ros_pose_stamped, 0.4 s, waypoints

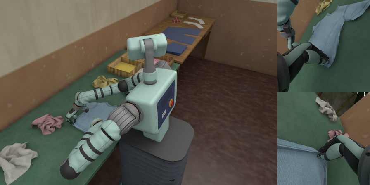R 544 116 19, 0 0 -100, 54 84 0, 0, tips 13 29 106, 18 41 105, 4 42 106. L 329 116 21, 0 0 -100, -84 54 0, 0, tips 12 -35 106, 19 -43 106, 3 -42 106. Base. Camera -297 767 1016, 37 -71 -60, -88 -47 2
right_pose: {position: {x: 0.5436, y: 0.1158, z: 0.0191}, orientation: {x: 0.282, y: 0.959, z: -0.001, w: 0.001}}
right_gripper: {position: 0.0003}
right_thumb: {thumb_x: 0.0133, thumb_y: 0.0286, thumb_z: 0.1055}
right_index: {index_x: 0.0184, index_y: 0.0414, index_z: 0.1053}
right_middle: {middle_x: 0.0039, middle_y: 0.0416, middle_z: 0.1060}
left_pose: {position: {x: 0.3293, y: 0.1160, z: 0.0206}, orientation: {x: 0.477, y: -0.879, z: 0.002, w: 0.001}}
left_gripper: {position: 0.0000}
left_thumb: {thumb_x: 0.0123, thumb_y: -0.0354, thumb_z: 0.1055}
left_index: {index_x: 0.0186, index_y: -0.0434, index_z: 0.1059}
left_middle: {middle_x: 0.0026, middle_y: -0.0416, middle_z: 0.1059}
base: {forward: 0.0000, left: 0.0000, turn_left: 0.000}

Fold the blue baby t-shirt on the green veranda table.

right_pose: {position: {x: 0.5444, y: 0.1166, z: 0.0170}, orientation: {x: 0.282, y: 0.959, z: -0.001, w: 0.002}}
right_thumb: {thumb_x: 0.0166, thumb_y: 0.0619, thumb_z: 0.0893}
right_index: {index_x: 0.0147, index_y: 0.0210, index_z: 0.0944}
right_middle: {middle_x: 0.0043, middle_y: 0.0297, middle_z: 0.0990}
left_pose: {position: {x: 0.3280, y: 0.1170, z: 0.0181}, orientation: {x: 0.477, y: -0.879, z: -0.002, w: 0.003}}
left_thumb: {thumb_x: 0.0165, thumb_y: -0.0693, thumb_z: 0.0887}
left_index: {index_x: 0.0155, index_y: -0.0210, index_z: 0.0948}
left_middle: {middle_x: 0.0047, middle_y: -0.0294, middle_z: 0.0988}
base: {forward: -0.0001, left: 0.0004, turn_left: 0.000}
